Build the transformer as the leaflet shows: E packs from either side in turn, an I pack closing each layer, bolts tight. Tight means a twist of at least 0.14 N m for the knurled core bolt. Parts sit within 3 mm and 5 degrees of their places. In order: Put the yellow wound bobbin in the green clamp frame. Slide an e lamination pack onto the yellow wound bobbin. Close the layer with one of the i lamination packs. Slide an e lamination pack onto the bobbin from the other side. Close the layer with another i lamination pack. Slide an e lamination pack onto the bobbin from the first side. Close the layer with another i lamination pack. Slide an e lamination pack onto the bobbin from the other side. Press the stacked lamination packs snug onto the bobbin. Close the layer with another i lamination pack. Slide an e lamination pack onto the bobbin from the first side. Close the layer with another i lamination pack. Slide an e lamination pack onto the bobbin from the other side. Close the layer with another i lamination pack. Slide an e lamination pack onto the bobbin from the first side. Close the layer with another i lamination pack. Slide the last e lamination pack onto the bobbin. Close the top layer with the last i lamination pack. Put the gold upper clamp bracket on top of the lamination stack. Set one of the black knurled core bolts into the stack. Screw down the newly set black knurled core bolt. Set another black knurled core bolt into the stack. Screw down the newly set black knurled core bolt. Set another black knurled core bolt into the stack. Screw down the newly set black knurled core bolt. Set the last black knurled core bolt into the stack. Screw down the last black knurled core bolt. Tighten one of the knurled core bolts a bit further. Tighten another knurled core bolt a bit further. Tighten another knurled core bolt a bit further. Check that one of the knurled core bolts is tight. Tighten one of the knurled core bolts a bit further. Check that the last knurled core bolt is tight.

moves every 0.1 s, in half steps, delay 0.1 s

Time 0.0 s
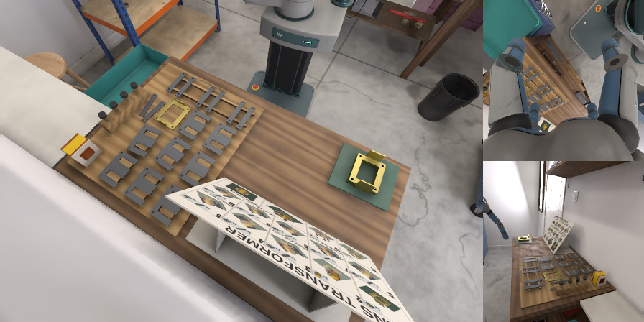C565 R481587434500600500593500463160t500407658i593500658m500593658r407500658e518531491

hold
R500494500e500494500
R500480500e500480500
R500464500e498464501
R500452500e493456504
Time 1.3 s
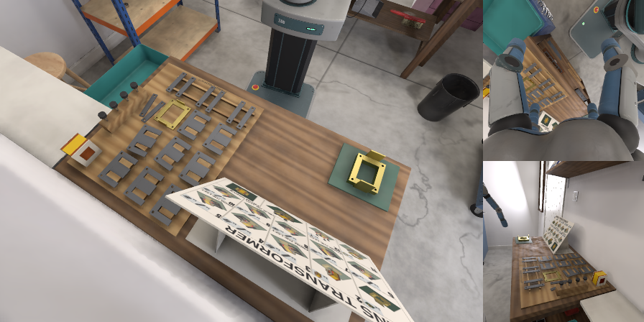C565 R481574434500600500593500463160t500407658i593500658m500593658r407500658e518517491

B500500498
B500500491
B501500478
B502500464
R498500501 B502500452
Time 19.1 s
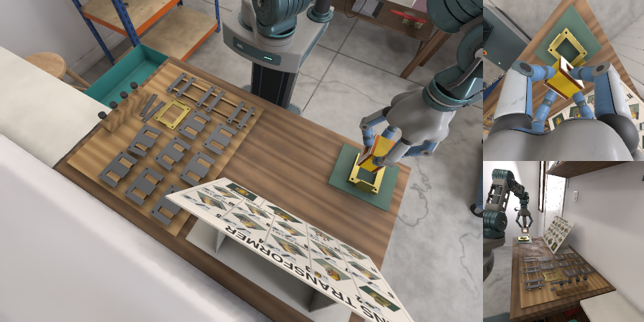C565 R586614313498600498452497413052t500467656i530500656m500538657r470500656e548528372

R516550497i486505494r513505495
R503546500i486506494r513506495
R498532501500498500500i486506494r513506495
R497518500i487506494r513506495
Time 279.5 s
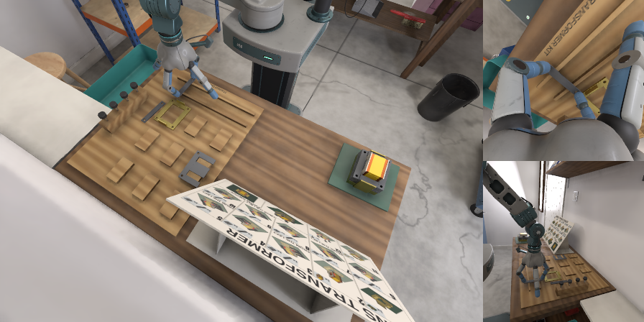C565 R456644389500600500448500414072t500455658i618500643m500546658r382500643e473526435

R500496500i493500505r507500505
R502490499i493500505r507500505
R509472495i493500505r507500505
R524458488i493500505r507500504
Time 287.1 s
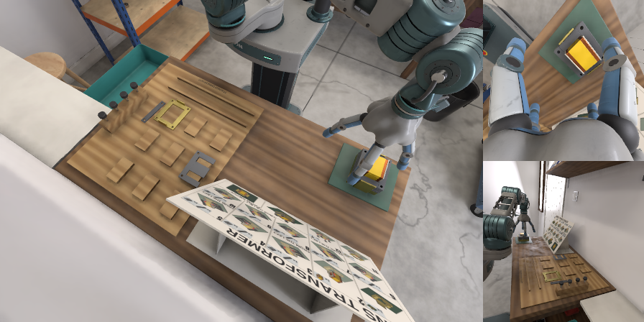C565 R578624318500600500452500412160t500407658i594500658m500593658r407500658e530549371

R478490502r511500500
R452484501t500510499i490500499m500490499r510500499
R426482501t500510499i489500499m500490499r510500499e447486520
R402488502500502500500t500511500i489500500m500489500r511500500
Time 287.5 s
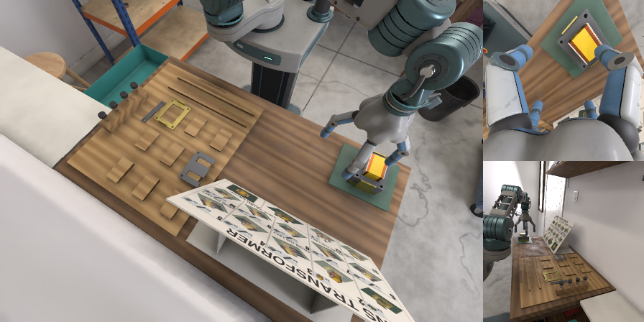C565 R571622318500600500452500412139t500421658i580500658m500579658r420500658e526547372

R387498504t500512500i488500500m500488500r512500500
R382504503t500512500i488500500m500488500r512500500
R380508502t500512500i488500500m500489500r512500500
R380508502t500512500i488500500m500488500r512500500
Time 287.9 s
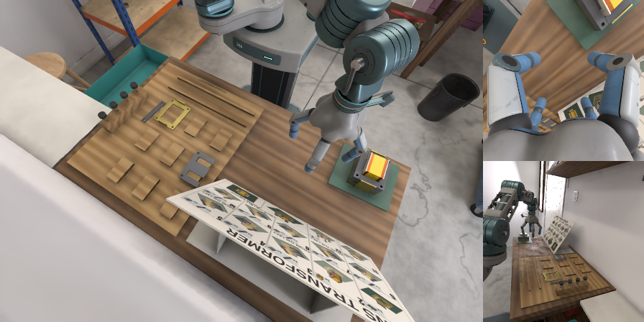C565 R547621319500600499452499412110t500436657i566500657m500566658r434500658e512543379

R382510500501502502500t500511500i488500500m500488500r512500500
R382512500t500505500i495500500m500490500r505500500
R380516502500502500500t500504500i495500500m500495500r505500500e444502523
R380516502t500503500i496500500m500497500r504500500
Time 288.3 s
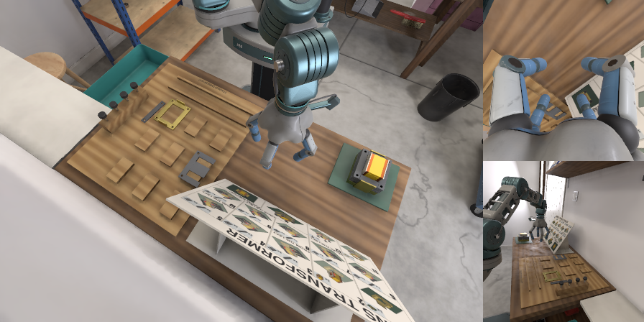C565 R521624319500600500451500413087t500447658i555500658m500553658r445500658e499539384

R380516502t500509499i486500498m500488498r514500498
R382518500t500503499i495500499m500494499r505500499
R382520498501502502500t500498500i501500500m500501500r499500500
R384524494
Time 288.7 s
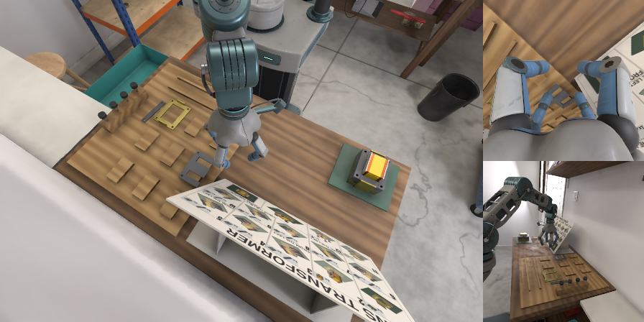C565 R495628319500600500451500413073t500453657i546500657m500545657r454500657e487540387

R393530489500502500500e453528489
R413536488500502500500e462532487
R434538489
R462530487
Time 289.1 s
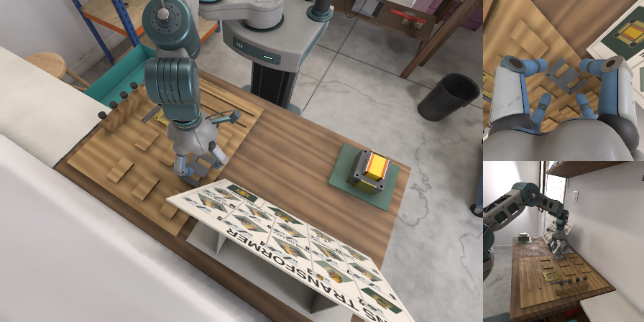C565 R473636317500600501450501413082t500449657i551500657m500550657r449500657e475546384

R480518491498502501500
R490510498
hold
R500500500
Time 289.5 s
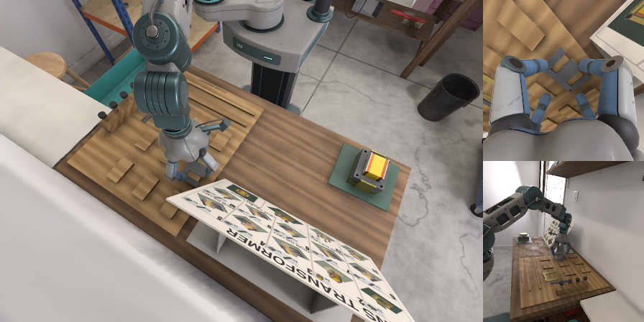C565 R470639315500600500449500414082t500449657i551500657m500550657r449500657e474548383

hold
hold
hold
R502506499
R503514497
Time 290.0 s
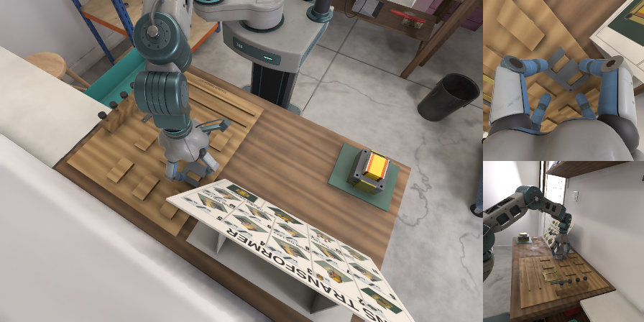C565 R470639315500600500449500414082t500449657i551500657m500550657r449500657e474548383

R503524497
R503530497500498500500
R502524499
R502514499
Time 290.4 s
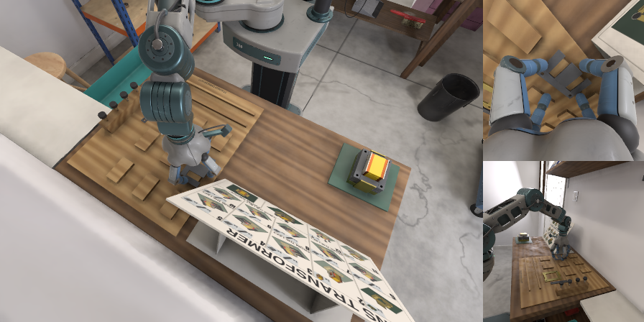C565 R470644315500600500450500413082t500449657i551500657m500550657r449500657e474550381

R500506500
hold
R500504500
hold
Rt500506500i494500500m500494500r506500500
Rt500512500i488500500m500488500r512500500
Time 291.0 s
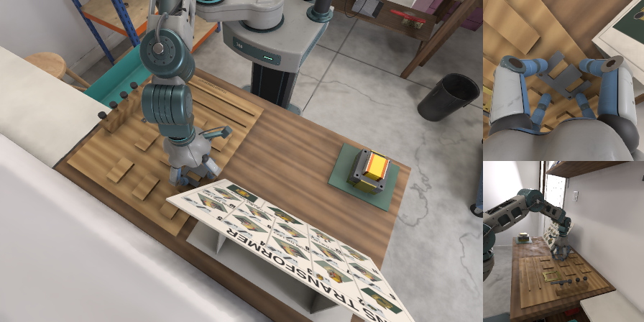C565 R470645315500600500450500413082t500449657i551500657m500550657r449500657e474550381

Ri488500500r512500500
Rt500512500i488500500m500488500r512500500
R500504500t500506498i493500498m500490498r507500498
Rt500519494i478500491m500471490r522500491
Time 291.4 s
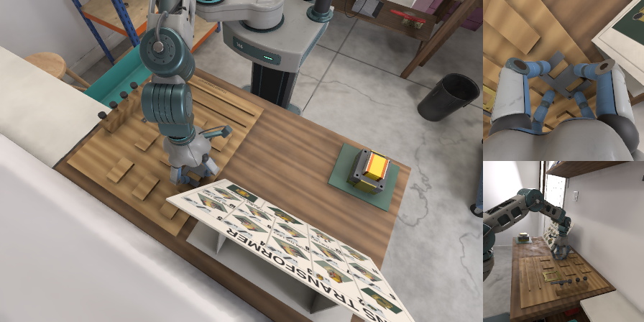C565 R471644315500600500450500413072t500455658i537500657m500546658r463500657e474550381

Rt500530487i465500480m500455478r536500480
Rt500534486i465500480m500451475r535500480
Ri480500488r520500488
R500500500i496500499r504500499
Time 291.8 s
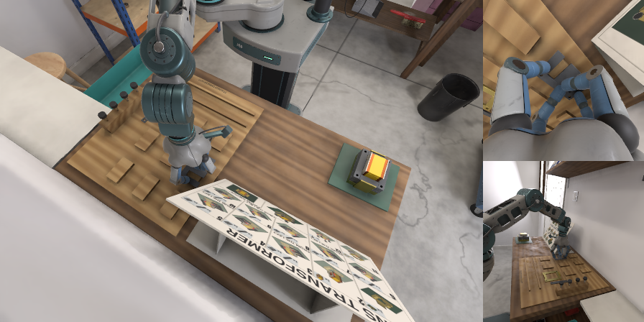C565 R471644315500600499450499413072t500455657i507500642m500545658r493500642e474550381

R500496500
R501492502
R511476507
R521460514
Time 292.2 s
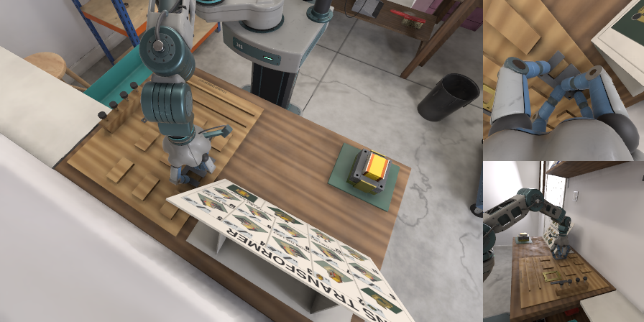C565 R471643315500600500450500414072t500455657i508500644m500545658r493500644e475550381

R535452521
R543454524
R536466522
R523480512
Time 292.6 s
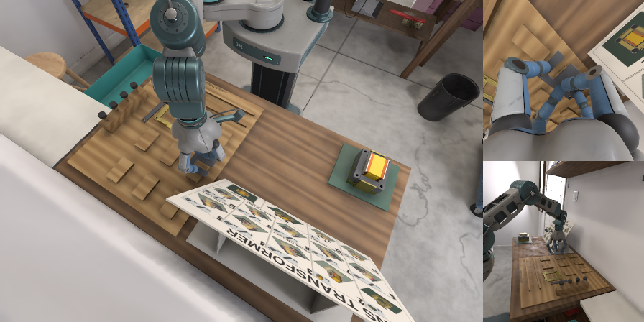C565 R478634319500600499450499413072t500455657i508500644m500545658r493500644e478543387

R509490505
hold
hold
hold
Rt500532489i496500502r506500501
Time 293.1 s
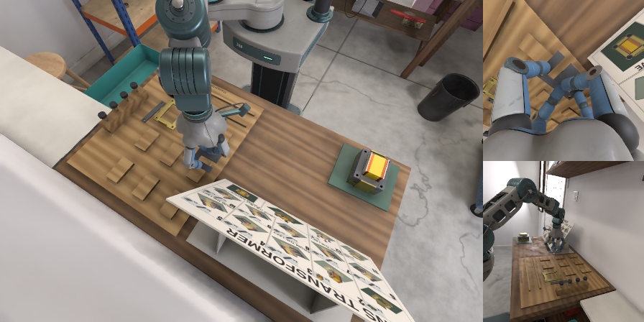C565 R480632321500600500450500413072t500455657i508500644m500545658r493500644e479541388

Ri516500509r484500509
hold
Ri517500508r484500508
Ri517500507r483500507
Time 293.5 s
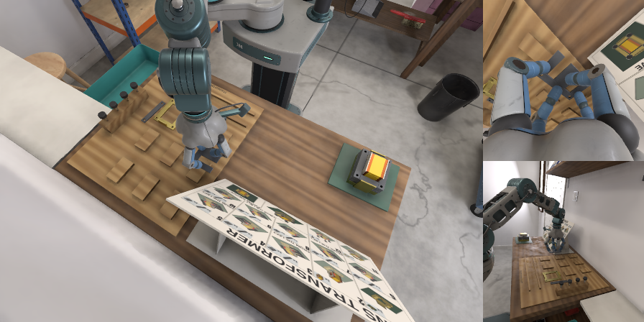C565 R480632321500600500450500413072t500455658i520500652m500545658r481500652e479541388

Ri518500506r482500506
Ri518500505r482500505
Ri518500504r482500504
Ri519500503r481500503
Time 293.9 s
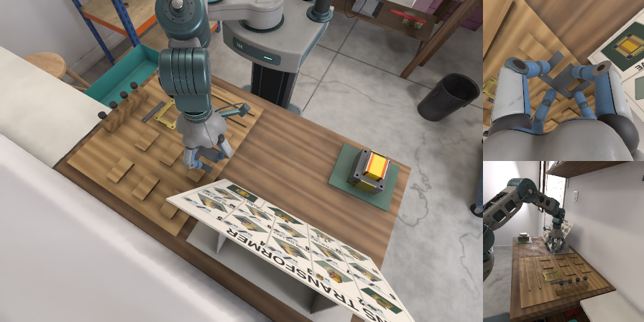C565 R480632321500600500450500413072t500454658i538500659m500545658r463500659e479541388

Ri519500502r481500502
Ri519500501r481500501
Ri519500499r481500499
Ri509500497r491500497
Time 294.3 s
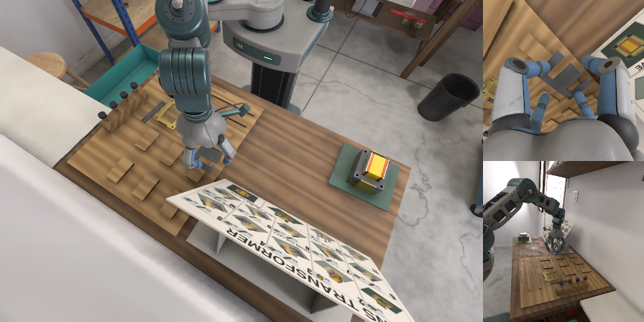C565 R480632321500600500450500413072t500454658i560500661m500545658r441500661e479541388

Ri513500499r486500499
Ri519500496r481500496
Ri519500496r481500496
Ri519500495r481500495
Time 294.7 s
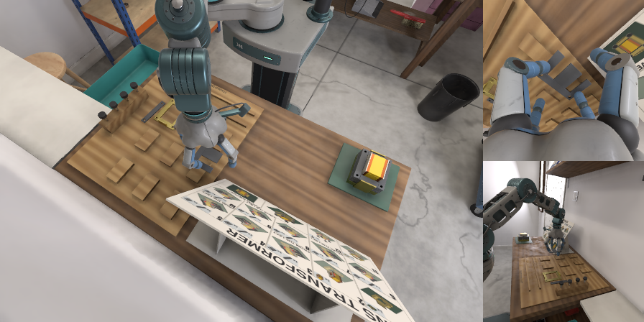C565 R480632321500600500450500413072t500454658i578500658m500545658r423500658e479541388

Ri519500494r481500494
Ri518500493r482500493
Ri518500492r482500492
Ri514500493r486500493
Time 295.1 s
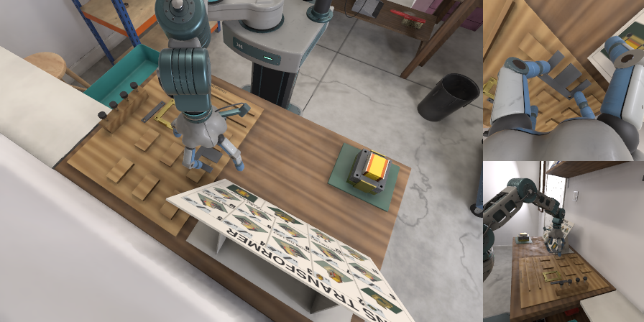C565 R480632321500600500450500413072t500454658i599500651m500545658r401500651e479541388

Ri511500494r489500494
hold
hold
R508492501
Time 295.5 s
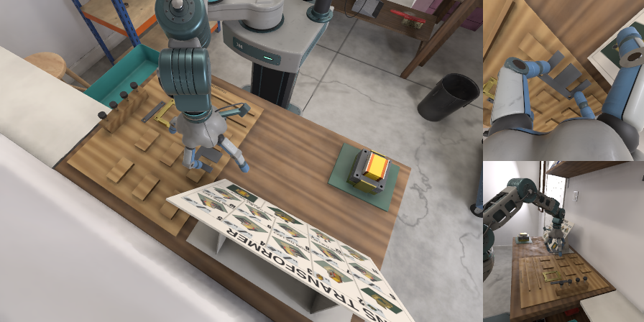C565 R480632321500600500450500413072t500454658i611500645m500545658r389500645e479541388

R521486501
R548478505
R573472508
R595474506500498500500
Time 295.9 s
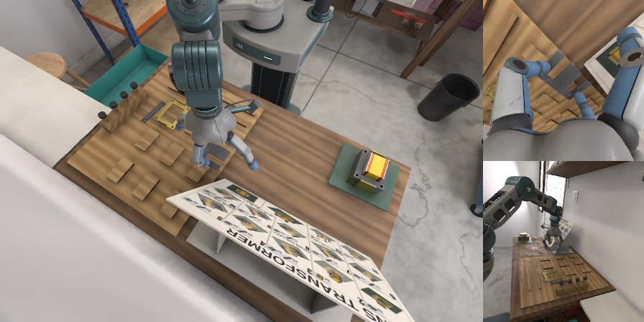C565 R488629321500600500450500414072t500454658i611500645m500545658r389500645e481540389

R611482503e546496499
R619488501e551506493
R621490500500498497500
R621494497
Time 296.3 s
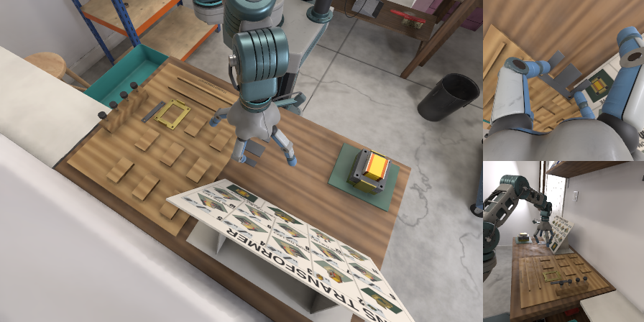C565 R512625322500600500451500413072t500454658i611500645m500545658r389500645e491539389

R620498496
R621496494499498498500
R620496493
R621500494
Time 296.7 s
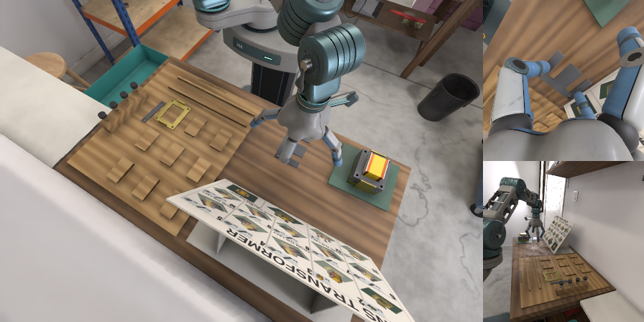C565 R538624321501600499452500412072t500454658i611500645m500545658r389500645e503540384

R620504496e566524470
R616508496499498498500e564528474
R606510497497498497500e563528472
R587516496e552524478
